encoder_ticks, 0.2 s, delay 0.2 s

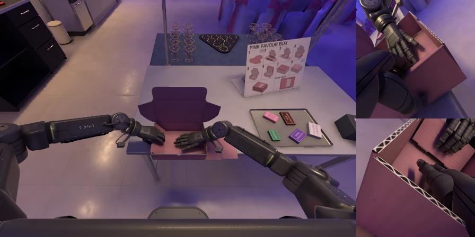R joints 30 35 -57 90 80 -54 -52, 425 -69 764, -7 10 -99, 13 99 9, 25, tips 47 87 63, 22 120 81, 4 129 86, -15 121 81, -33 103 72. L joints 65 50 -100 98 -66 33 114, 428 111 817, 0 -14 -99, -3 99 -14, 36, tips 13 -26 103, 18 -74 106, 4 -76 105, -10 -79 102, -23 -72 92. Torso joints 753. Base. Head 0 53. Camera 123 1 1415, 60 0 -80, 0 -100 0
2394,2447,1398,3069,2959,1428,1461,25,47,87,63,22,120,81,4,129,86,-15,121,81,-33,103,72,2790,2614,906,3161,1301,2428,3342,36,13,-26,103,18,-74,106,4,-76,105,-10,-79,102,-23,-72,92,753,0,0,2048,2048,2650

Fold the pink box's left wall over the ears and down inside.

2402,2435,1387,3043,2951,1413,1468,10,47,87,63,22,121,81,1,105,103,-15,120,83,-33,103,72,2784,2599,897,3142,1291,2423,3344,32,13,-27,103,18,-70,106,4,-75,105,-10,-79,102,-23,-72,92,752,0,0,2048,2049,2650
